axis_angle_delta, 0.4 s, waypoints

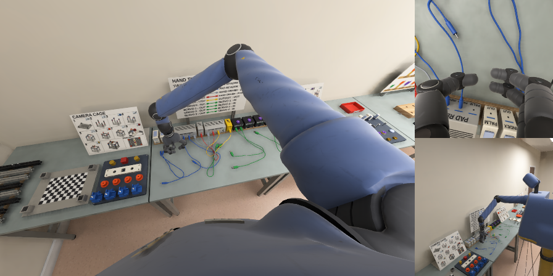R 691 80 69, 1 -9 -100, -11 99 -9, 22, tips 0 -23 159, 15 21 160, -15 22 160. Base. Head -12 52. Camera 132 -18 885, 60 -13 -79, -21 -98 0

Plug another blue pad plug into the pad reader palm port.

position: -7.5 5.4 -1.8; rotation: 0.56 0.08 0.83 8.2; gripper: 2.2; thumb: 0.0 0.0 0.0; index: 0.0 0.0 0.1; middle: 0.0 0.0 0.0
base: 0.0 0.0 0.0
